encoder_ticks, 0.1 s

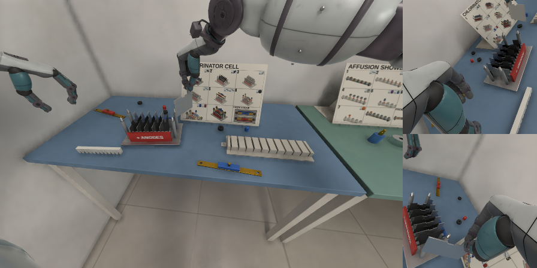R joints 140 16 -87 95 91 -54 23, 700 257 241, 2 12 -99, 47 88 11, 0, tips 22 53 152, 25 68 154, 9 56 79. L joints 21 64 62 110 87 -103 -13, 470 661 206, 0 0 -100, -97 26 0, 50, tips 22 -23 153, 30 -93 154, 6 -93 154. Torso joints 292. Camera 253 31 430, 71 28 -65, 37 -93 0
3637,2226,1061,3128,3078,1431,2307,0,22,53,152,25,68,154,9,56,79,2286,2781,2748,3301,3036,878,1903,50,22,-23,153,30,-93,154,6,-93,154,292

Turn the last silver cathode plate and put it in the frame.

3598,2188,1100,3065,3151,1424,2148,0,27,81,139,31,37,139,9,56,79,2286,2781,2748,3301,3036,878,1902,50,22,-22,153,30,-92,155,6,-93,154,292
